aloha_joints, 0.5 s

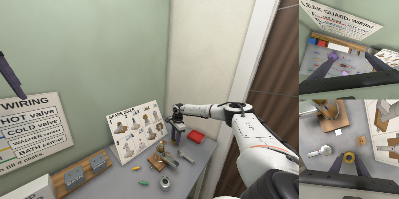R joints 99 78 -118 70 -81 73 -72, 414 -608 29, 0 0 -100, 89 -46 0, 45. L joints 124 7 -80 47 97 -106 65, 567 63 459, 31 -8 -95, 33 -93 19, 128. Torso joints 393. Base. Camera 136 -66 554, 66 -67 -33, -71 -70 0
[2.156, 0.125, -1.400, 0.829, 1.700, -1.847, 1.136, 1.00, 1.732, 1.359, -2.052, 1.222, -1.422, 1.279, -1.258, 0.35, 0.393, 0.000, 0.000, 0.000]

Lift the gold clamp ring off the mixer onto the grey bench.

[2.156, 0.121, -1.400, 0.823, 1.700, -1.848, 1.133, 1.00, 1.685, 1.342, -2.059, 1.198, -1.403, 1.228, -1.270, 0.27, 0.393, 0.000, 0.000, 0.000]
